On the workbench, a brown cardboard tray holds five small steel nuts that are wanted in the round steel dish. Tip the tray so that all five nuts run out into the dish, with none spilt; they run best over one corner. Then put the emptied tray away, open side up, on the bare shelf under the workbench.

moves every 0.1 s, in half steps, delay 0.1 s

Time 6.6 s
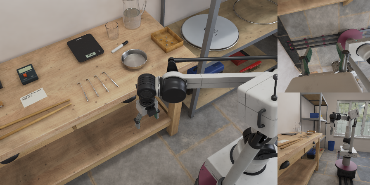C551 R502748409499600501586500552078e630680401

R518500552508500505464
R522500559510500505500
R524500567510500505500
R525498573510500505500
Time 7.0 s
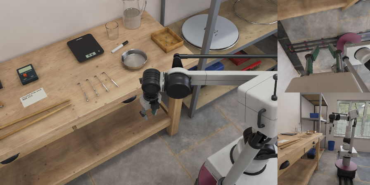C551 R505748418496600505586500552035e634680401

R528498581511500507500
R532496588513500506500
R533498594514500508500
R534498599514500508500
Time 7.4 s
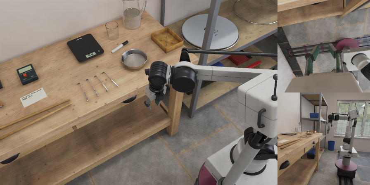C551 R510748433492599512586500552035e639680400

R536496602515500510500
R540496605517500509500
R542496608517500509500
R539498612517500509500
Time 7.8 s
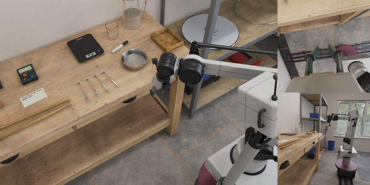C551 R516747451487597520586501552035e645680398

R540498616517502509500
R539496619518502510500
R542494620520500509500
R542494620520500509500
